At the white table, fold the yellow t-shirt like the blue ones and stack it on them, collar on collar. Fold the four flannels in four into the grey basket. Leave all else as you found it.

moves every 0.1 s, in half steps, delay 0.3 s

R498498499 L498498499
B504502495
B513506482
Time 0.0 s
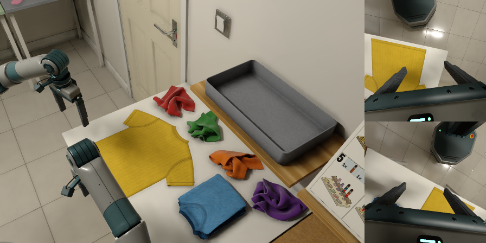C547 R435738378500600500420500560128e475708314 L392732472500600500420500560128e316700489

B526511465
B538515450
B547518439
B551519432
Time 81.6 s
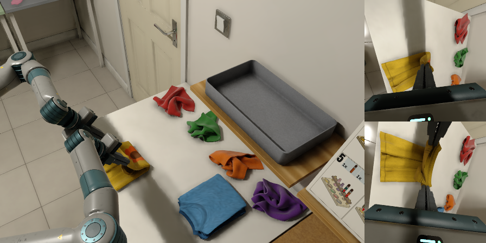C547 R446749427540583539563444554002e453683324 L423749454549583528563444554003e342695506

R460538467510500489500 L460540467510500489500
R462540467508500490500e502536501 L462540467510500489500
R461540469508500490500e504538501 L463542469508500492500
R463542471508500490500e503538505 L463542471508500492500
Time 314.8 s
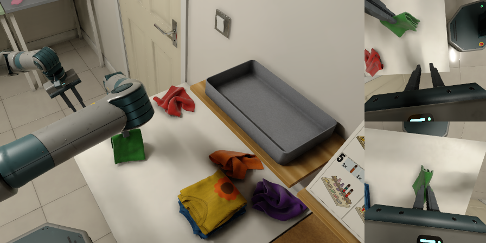C547 R443743462500600500450500586008e467637391 L393737488523597503418521446029e313707527

R499464498
R499476498
hold
hold
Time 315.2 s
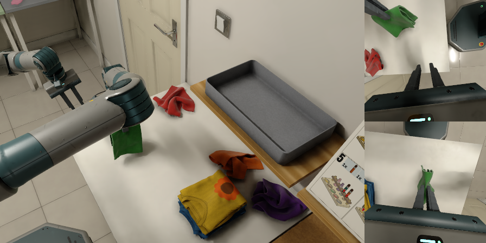C547 R443737462500600500450500586008e467633389 L393737487523597503418521446029e313707527

hold
hold
R499498496
hold
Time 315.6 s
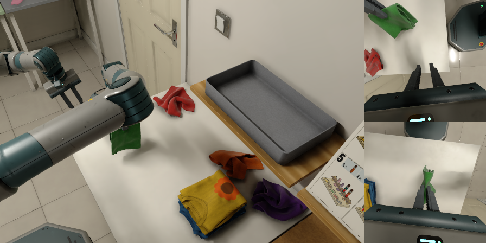C547 R443736462500600500450500586008e467632389 L393737488523597503418521446029e313707527

hold
R499494496e499496504 L499492498e502494499
R499482498e497486505 L499482498e502484499
R499468498e497472505 L499468498e502470499
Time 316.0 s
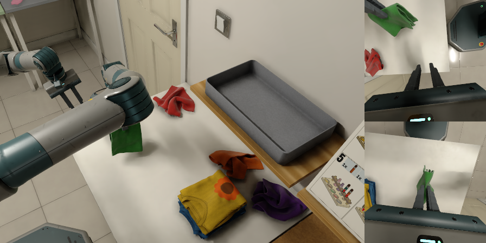C547 R443736462500600500450500586008e467632389 L393737487523597503418521446029e313707527

R498452499e499460502 L499454496e502458499
R497440497e500450500 L499440496e504448501
R497434497e500446500 L499434496e507442502
R499438496e500448500 L499436496e507444502
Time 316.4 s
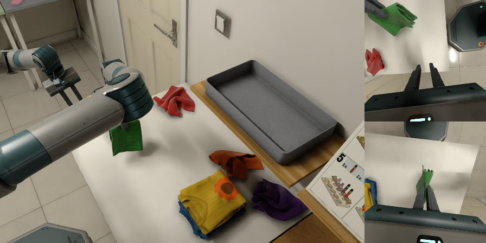C547 R443732462500600500450500586008e467628389 L393733488523597503418521446029e313703527

R499446496e501454502 L499444498e504448501
R499450496e501456502 L499450498e502452499
R499452496e501458502 L499452498e499454498
R499450496e501456502 L499450496e501452498
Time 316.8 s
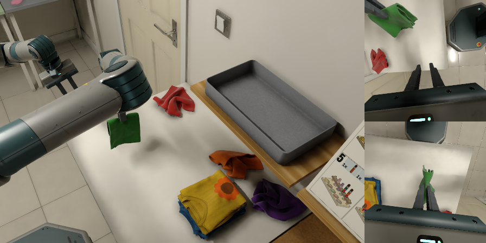C547 R443721462500600500450500586008e467618389 L393722488523597503418521446029e314694527

R499446496e501454502 L499446496e502448499
R499444498e501452502 L499444496e502448499
R499444498e499452502 L499446496e502446499
R499446498e499452502 L499448498e500448500
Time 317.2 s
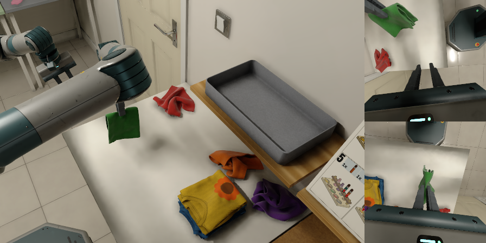C547 R443713462500600500450500586008e467610389 L393714488523597503418521446029e314686527

R499450496e499456502 L499450498e500450500
R499452496e501456502 L499450498e502452499
R499452496e501458502 L499450496e502452499
R499450496e501458502 L499450496e501452498
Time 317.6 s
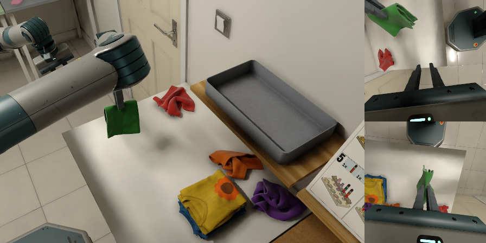C547 R443705462500600500450500586008e467602389 L393706488523597503418521446029e314677527

R499456496e499460504 L499456496e497452497
R499468496e500468506 L499468496e495462495
Re499482504
R499492498
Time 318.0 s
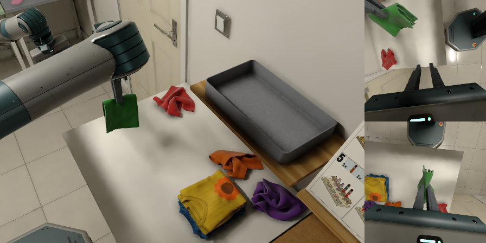C547 R443696462500600500450500586008e467594389 L393698488523597503418521446029e314669527

L499496498
hold
hold
hold
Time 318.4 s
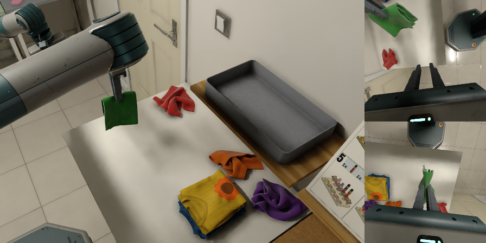C547 R443695462500600500450500586008e467591389 L393697488523597503418521446029e313666527

hold
B502499500
R499498496 B510494500
B522486500
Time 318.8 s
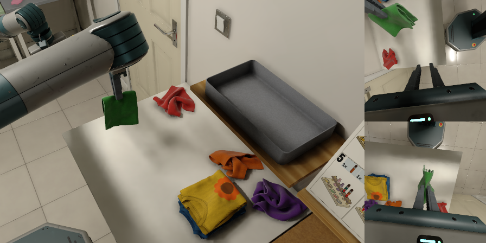C547 R443695462500600500450500586008e467591389 L393696488523597503418521446029e313666527

B533479500
B541474500
B546472500
B546472500
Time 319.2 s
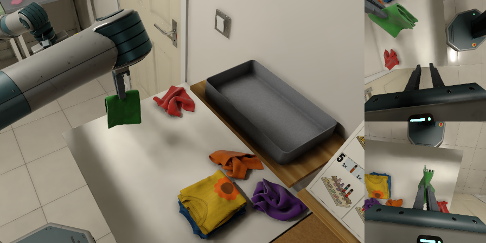C547 R453695463500600500449500586008e476591389 L404696488523597503418521446029e323666527

B541475500
B532479500
B522486500
hold
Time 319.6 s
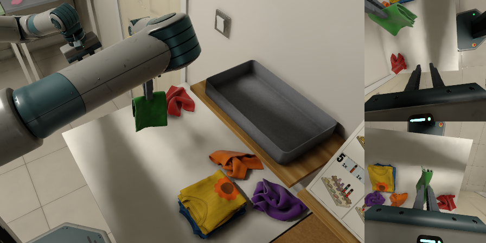C547 R476696463499600500450500586008e497591390 L427697488523597503418520446029e344666527

hold
hold
hold
hold
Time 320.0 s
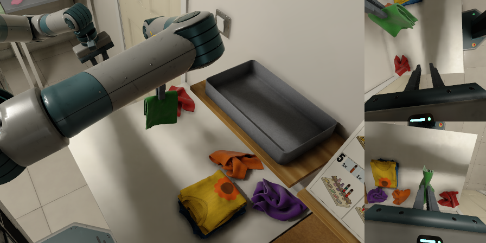C547 R480695463500600500450500586008e504590390 L430696488523597503418521446029e350666528

hold
hold
hold
hold
